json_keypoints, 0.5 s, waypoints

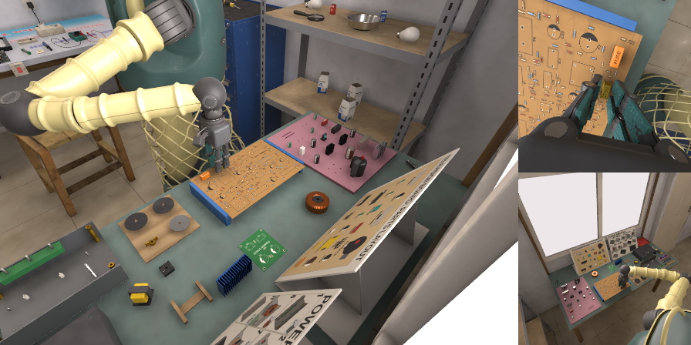R 362 -562 62, 0 0 -100, -84 54 0, 21. Base. Camera 644 -1177 629, -18 71 -68, 97 24 0
{"arm": {"points": [361.7, -562.4, 182.2, 379.0, -573.4, 62.2, 344.9, -551.4, 62.2]}, "base": [0.0, 0.0, 0.000]}

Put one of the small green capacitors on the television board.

{"arm": {"points": [369.7, -553.6, 207.5, 386.7, -564.4, 87.4, 352.7, -542.5, 87.5]}}
